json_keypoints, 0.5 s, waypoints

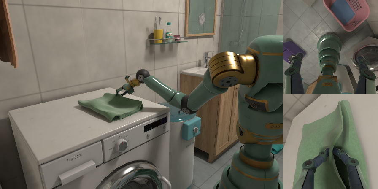R -228 -595 904, -20 -78 -59, -65 56 -52, 1, tips 0 -5 98, 0 7 98. L 358 -4 1022, 0 0 -100, 0 -100 0, 83, tips 0 50 96, 0 -49 97. Camera 711 -394 1204, -95 -8 -30, -7 100 -3
{"right": {"points": [-204.0, -501.6, 975.3, -220.9, -600.9, 909.3, -234.2, -589.5, 898.7], "thumb": [0.0, -4.9, 98.0], "index": [0.0, 6.6, 98.2]}, "left": {"points": [357.8, -3.8, 1141.6, 357.6, -55.2, 1021.5, 357.5, 48.0, 1021.7], "thumb": [0.0, 49.7, 96.4], "index": [0.0, -49.3, 96.7]}}

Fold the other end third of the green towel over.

{"right": {"points": [-188.0, -510.4, 1009.4, -208.0, -612.1, 948.1, -220.9, -601.2, 937.5], "thumb": [0.0, 26.2, 71.5], "index": [0.0, -32.1, 57.7]}, "left": {"points": [357.6, -3.6, 1141.7, 357.5, -55.1, 1021.6, 357.4, 48.1, 1021.7]}}
